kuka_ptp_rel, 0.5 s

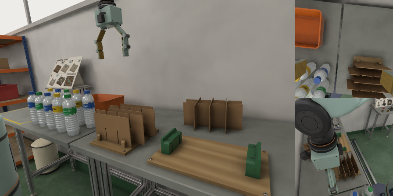R joints 17 15 114 0 51 -16, 608 -181 365, 0 0 -100, -3 -100 0, 176. Torso joints 167. Camera -53 -844 325, 80 56 -20, 56 -83 -7

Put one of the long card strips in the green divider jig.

PTP_REL {A1 3.85, A2 0.01, A3 1.09, A4 0.35, A5 -1.09, A6 12.50}
GRIP(176.0)
